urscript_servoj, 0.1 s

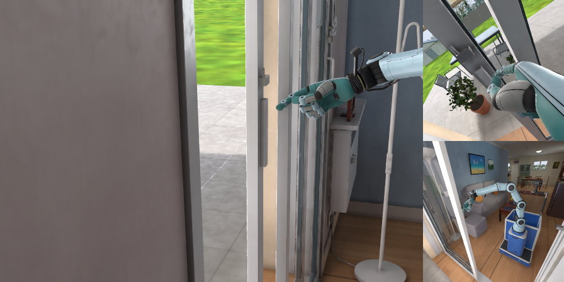R joints 60 6 18 81 66 78 -22, 742 -378 1115, 37 81 -46, 87 -47 -13, 0, tips 39 93 113, 34 131 145, 6 48 76, -12 44 70, -26 45 65. Camera 505 997 1488, 33 -89 -31, -94 -34 -3
servoj([1.0486, 0.1005, 0.3137, 1.4139, 1.1456, 1.3657, -0.3790])
rq_move(255)
set_thumb([0.039, 0.093, 0.113])
set_index([0.034, 0.131, 0.145])
set_middle([0.006, 0.048, 0.076])
set_ring([-0.012, 0.044, 0.070])
set_little([-0.026, 0.045, 0.065])

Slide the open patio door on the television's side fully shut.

servoj([1.0412, 0.1297, 0.3178, 1.4017, 1.1851, 1.3445, -0.3476])
set_thumb([0.039, 0.092, 0.113])
set_index([0.034, 0.131, 0.144])
set_ring([-0.011, 0.044, 0.070])
